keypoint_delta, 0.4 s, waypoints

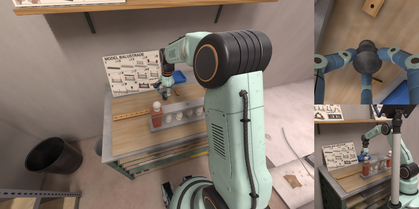R 54 503 518, 0 100 0, -25 0 97, 34, tips 0 -24 146, 22 13 146, -22 13 146. Base. Head -14 50. Camera 646, 0 77 64, 100 0 0

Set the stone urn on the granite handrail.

R518405483497500513504501484t500507498i490495496m508495497 B500500500 E500500
